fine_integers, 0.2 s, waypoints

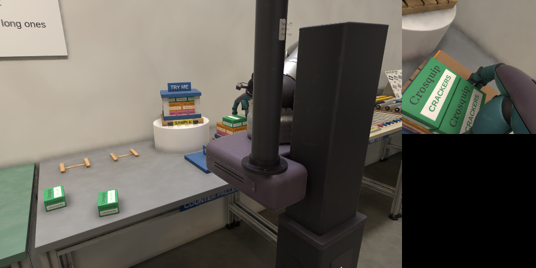R 607 -341 974, 1 0 -100, 100 -1 1, 83, tips 15 -4 124, 24 94 126, 6 94 126, -10 43 56, -22 42 51. Base. Camera -393 491 1275, 83 -48 -29, -51 -86 -3
60653,-34099,97420,22328,22082,106,8272,1471,-359,12450,2385,9395,12552,594,9432,12551,-1010,4333,5575,-2194,4172,5069,0,0,0

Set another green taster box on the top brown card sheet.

60658,-34110,97463,22326,22078,107,8697,1474,-649,12449,2385,9700,12555,593,9787,12552,-1023,4358,5565,-2117,4086,5117,3,-6,0
